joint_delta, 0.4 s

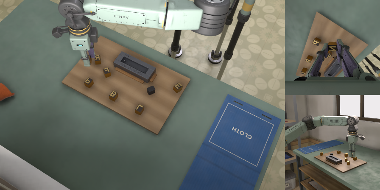R joints 6 111 91 81 69 92 -6, 611 -427 86, 0 0 -100, -99 -16 0, 23. Torso joints 563. Camera 1175 -147 926, -48 -8 -88, -18 98 1

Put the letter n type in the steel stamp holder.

R460495478546506504315495
